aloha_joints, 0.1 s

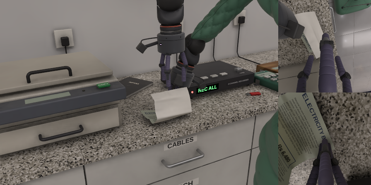R joints -17 61 19 68 2 28 -97, 592 128 14, 6 37 -93, 93 33 19, 2. L joints -2 32 2 110 -30 43 -50, 494 175 159, -4 -1 -100, -97 -24 4, 63. Torso joints 336. Camera -223 590 454, 85 -36 -38, -40 -91 -4
[-0.040, 0.564, 0.036, 1.917, -0.520, 0.745, -0.877, 0.61, -0.288, 1.071, 0.338, 1.181, 0.034, 0.487, -1.693, 0.02, 0.336]

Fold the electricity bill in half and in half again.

[-0.001, 0.744, -0.037, 1.662, -0.328, 1.039, -1.092, 0.61, -0.287, 1.080, 0.338, 1.176, 0.032, 0.488, -1.694, 0.00, 0.336]
